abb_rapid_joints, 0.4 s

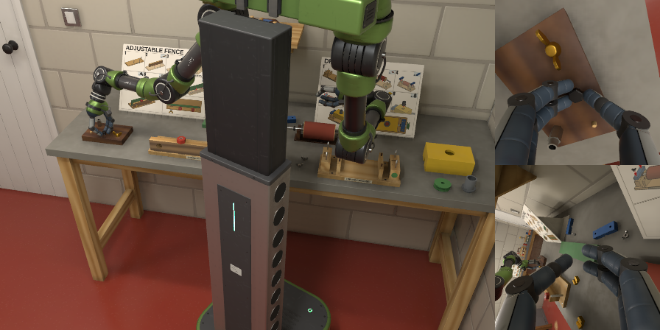R joints -9 11 82 102 -96 66, 510 83 195, 7 91 -40, 49 -38 -79, 11, tips 0 -15 145, 12 14 147, -12 14 146. L joints 93 33 55 -37 -82 -98, -13 809 42, 5 0 -100, -99 14 -5, 12, tips 0 15 146, 12 -13 147, -12 -14 147. Torso joints 727. Base. Camera -1030 -667 1102, 65 47 -59, 58 -81 -1
T_ROB_R: MoveAbsJ [-9.0,11.2,82.1,101.8,-95.7,65.8], vmax, fine, tool0;
T_ROB_R: g_MoveTo 11.5;
T_ROB_R: Set_thumb [0.0,-14.8,145.5];
T_ROB_R: Set_index [11.5,13.9,146.8];
T_ROB_R: Set_middle [-11.5,13.7,146.4];
T_ROB_L: MoveAbsJ [93.5,33.3,55.3,-36.6,-81.6,-98.2], vmax, fine, tool0;
T_ROB_L: g_MoveTo 11.9;
T_ROB_L: Set_thumb [0.0,15.5,145.6];
T_ROB_L: Set_index [11.5,-13.4,146.6];
T_ROB_L: Set_middle [-11.5,-13.6,146.9];
Set_torso [726.5];
Set_base [0.0,0.0,0.0];

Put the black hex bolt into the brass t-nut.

T_ROB_R: g_MoveTo 11.6;
T_ROB_R: Set_thumb [0.0,-14.2,145.5];
T_ROB_R: Set_index [11.5,13.8,146.9];
T_ROB_R: Set_middle [-11.5,13.8,146.4];
T_ROB_L: MoveAbsJ [93.5,33.2,58.1,-36.3,-83.7,-99.9], vmax, fine, tool0;
T_ROB_L: g_MoveTo 0.0;
T_ROB_L: Set_thumb [0.0,9.1,143.2];
T_ROB_L: Set_index [11.5,-10.4,146.1];
T_ROB_L: Set_middle [-11.5,-8.2,145.1];
